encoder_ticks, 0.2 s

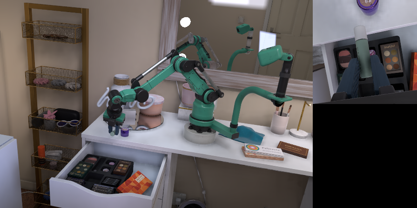R joints 5 47 123 -20 98 -50, 381 -94 814, -17 -33 -93, -70 71 -12, 16. Camera 869 862 1324, -55 -77 -34, -83 56 8
2105,2582,3452,1820,3163,1480,16

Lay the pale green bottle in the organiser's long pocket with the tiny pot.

2119,2725,3434,1847,3120,1493,0
